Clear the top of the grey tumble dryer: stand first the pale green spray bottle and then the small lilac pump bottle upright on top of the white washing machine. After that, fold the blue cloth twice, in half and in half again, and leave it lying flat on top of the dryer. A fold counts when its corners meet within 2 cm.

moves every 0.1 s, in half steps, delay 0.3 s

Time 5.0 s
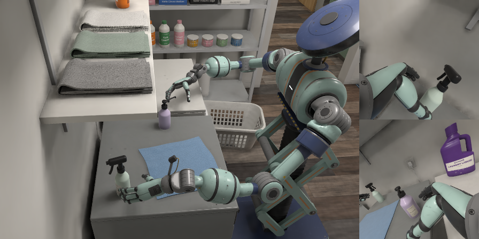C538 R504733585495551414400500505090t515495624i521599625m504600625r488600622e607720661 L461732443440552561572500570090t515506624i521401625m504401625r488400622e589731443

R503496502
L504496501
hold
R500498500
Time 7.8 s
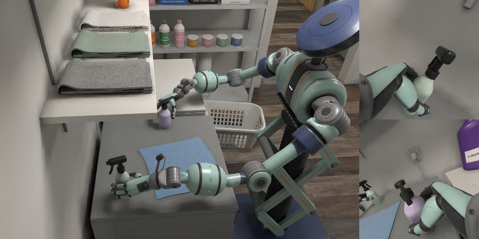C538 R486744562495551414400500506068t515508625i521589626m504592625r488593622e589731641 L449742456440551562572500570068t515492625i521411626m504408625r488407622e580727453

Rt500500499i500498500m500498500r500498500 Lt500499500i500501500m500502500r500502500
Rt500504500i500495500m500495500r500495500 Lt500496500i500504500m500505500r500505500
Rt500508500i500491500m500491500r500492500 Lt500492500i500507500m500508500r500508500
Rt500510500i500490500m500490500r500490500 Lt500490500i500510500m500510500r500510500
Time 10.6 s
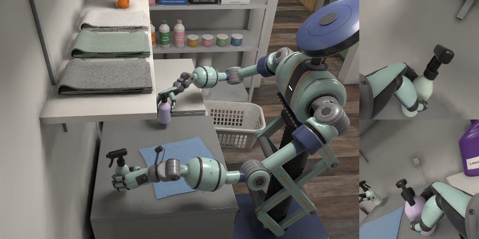C538 R486734562495551414400500506052t515513624i521579625m503581625r487579621e586728642 L449733456440552561572500570048t515485625i521423625m503422626r487424621e579725453

hold
R509496514500504500500 L516492512500502500500
R517496530500510500500 L525492526500504500500
R531494555500518500500 L540494547500508500500
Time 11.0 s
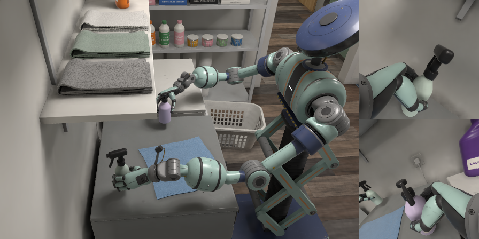C538 R487733562495551414400500506052t515513624i521579625m503581625r487579621e586728642 L449732456440552561572500570048t515485625i521423625m503422626r487424621e579725453

R541492575499524502500 L556492566502512501500
R548494593500530503500 L567492581499514502500e524534511
R553496601500534500500 L570492587499516502500e526530505
R551496602500534500500 L572492588500516500500e525522496
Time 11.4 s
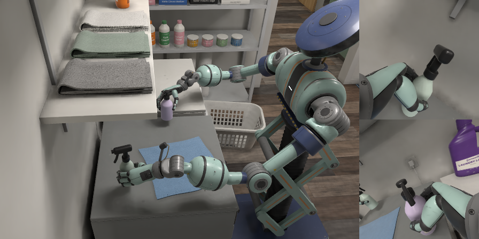C538 R490734570487552415401501515052t515513624i521579626m503581625r487579621e592728646 L454732463443552564575500567048t515485625i521423625m503422626r487423621e582729454

R551496602500534500500 L571494589500516500500e523520499
R553496601500534500500 L571494589500518500500e518520509
R554498602500534500500 L571496589500518500500e517522517
R551498602500534500500 L570494591500518500500e513516519
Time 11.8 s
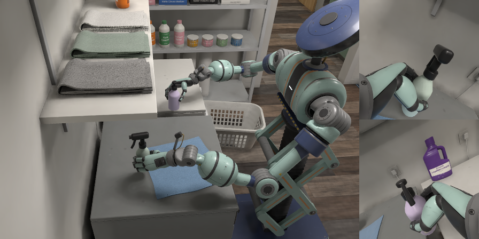C538 R500733594464552422409500542052t515513624i521579626m503581625r487579621e614726660 L470732484451552570582501557048t515485625i521423625m503422626r487424621e592740454

R551498602500536500500 L567494594500518500500e508506503
R551498602500536500500 L562492595502518501500e500502503
R551498600500534500500 L560496594500518500500e498504513
R547498594500532500500 L558494597500518500500e490494507
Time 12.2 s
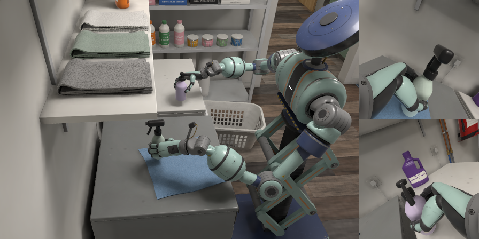C538 R508733614448552432421500561052t515513624i521579626m503581625r487579621e628726663 L483731502459552575588500548048t515485625i520423625m503422626r487424621e597745456

R542498585500530500500 L554492599500518500500e484490508
R532498561499522502500 L548494600500520500500e475482507
R522498538498514499500 L546494603500520500500e466476505
R511498518 L539494603500520500500e458470509
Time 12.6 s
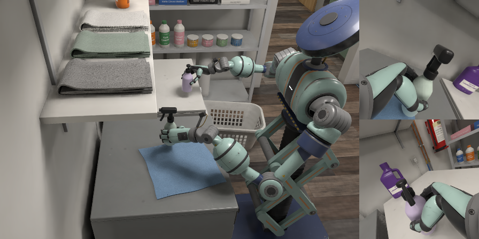C538 R517733635433552447438499578052t515513624i521579626m503581625r487579621e644729660 L495731523469552580593501536048t515485625i520423625m503422626r487424621e599746457

R506498505500502500500 L533494607501520498500e451466516
L527494609501522498500e451466533
L522492608500522500500e456472552
R506496502 L514492609499522502500e459472566
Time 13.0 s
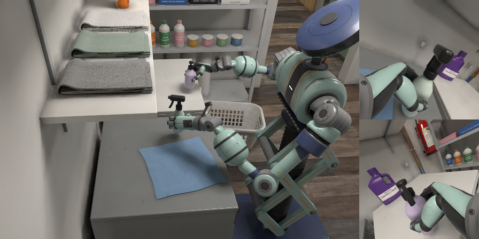C538 R520733642429552453445500583052t515513624i521579626m503581625r487579621e649731658 L503731545481552583597500523048t515485625i520423625m503422626r487424621e594743459

L507492612502522501500e457466572
L500494612502520501500e454456573
L499492613500522500500e444434566
L497492612500522500500e436410557
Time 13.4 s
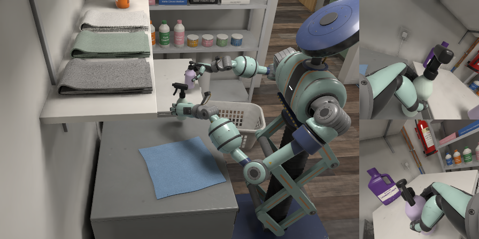C538 R520734642428552453445500584052t515513624i521579626m503581625r487579621e649732658 L507730569494552585600500507048t515485625i520423625m503422626r487424621e586738469

L497492609500520500500e436396560
L500498602500520500500e449394569
L504504590500518500500e465404574
L503518557499512502500e482434561
